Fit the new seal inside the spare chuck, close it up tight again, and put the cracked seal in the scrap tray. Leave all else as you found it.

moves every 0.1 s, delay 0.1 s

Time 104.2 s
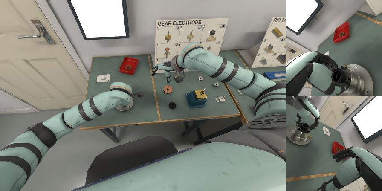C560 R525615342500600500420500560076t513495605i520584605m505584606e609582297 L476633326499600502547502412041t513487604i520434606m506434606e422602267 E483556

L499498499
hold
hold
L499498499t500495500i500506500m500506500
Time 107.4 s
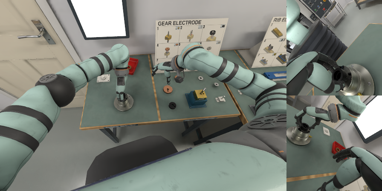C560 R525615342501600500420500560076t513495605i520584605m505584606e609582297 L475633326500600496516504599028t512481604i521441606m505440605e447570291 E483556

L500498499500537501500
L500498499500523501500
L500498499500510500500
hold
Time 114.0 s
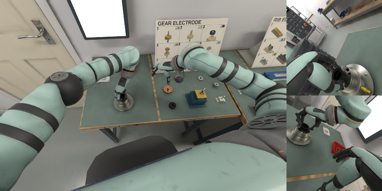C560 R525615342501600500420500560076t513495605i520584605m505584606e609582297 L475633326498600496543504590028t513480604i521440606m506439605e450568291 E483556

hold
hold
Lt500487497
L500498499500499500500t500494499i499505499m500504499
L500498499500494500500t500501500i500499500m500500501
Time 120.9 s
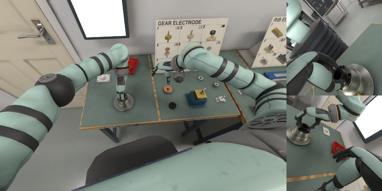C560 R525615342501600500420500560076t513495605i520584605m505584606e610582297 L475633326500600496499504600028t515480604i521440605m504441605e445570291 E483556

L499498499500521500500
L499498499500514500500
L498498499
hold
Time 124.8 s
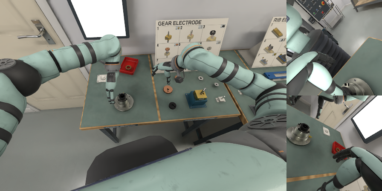C560 R525615341500600500420500560076t513495605i520584605m505584606e610582297 L465618320499600500487500599081t512508604i520414605m506414605e421557290 E483556

L480485487500474500500
L482486488500479500500
L486489490499484499500e476491489
L492493494499492499500e488494494
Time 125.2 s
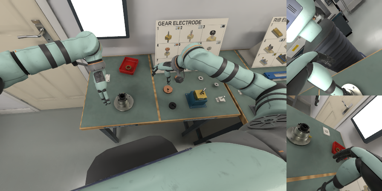C560 R525615342501600500420500560076t513495605i520584605m505584606e610582297 L458613315500600500456500590081t512508604i520414605m506414605e406553284 E483556

L497497498
hold
hold
hold
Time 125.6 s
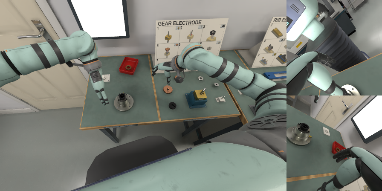C560 R525615342501600500420500560076t513495605i520584605m505584606e609582297 L458612315500600499454500589081t512508604i520414605m506414605e405553283 E483556

hold
hold
hold
hold
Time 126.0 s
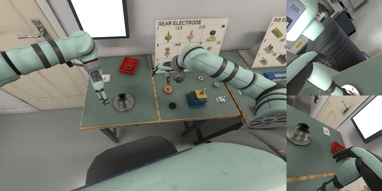C560 R525615342501600500420500560076t513495605i520584605m505584606e610582297 L458612315500600499454501589081t512508604i520414605m506414605e405553283 E483556

hold
hold
hold
hold
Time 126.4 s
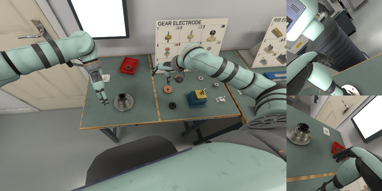C560 R525615342501600500420500560076t513495605i520584605m505584606e610582297 L458612315500600499454501589081t512508604i520414605m506414605e405553283 E483556

done
